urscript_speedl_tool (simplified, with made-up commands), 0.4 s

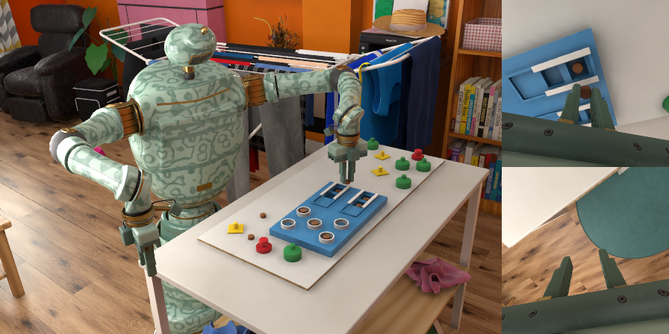R -279 681 932, 0 100 0, 50 0 -87, 41. L 256 708 1368, 0 100 0, 94 0 35, 16. Base. Camera 786, -3 43 90, 100 6 0

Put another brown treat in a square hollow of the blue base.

right: speedl(in_tool([0.000, 0.000, 0.000, 0.00, 0.00, 0.00]), a=5)
right: rq_move(161)
left: speedl(in_tool([-0.002, -0.102, 0.012, -0.01, 0.00, -0.69]), a=5)
left: rq_move(255)
set_base([0.000, 0.000, 0.000])
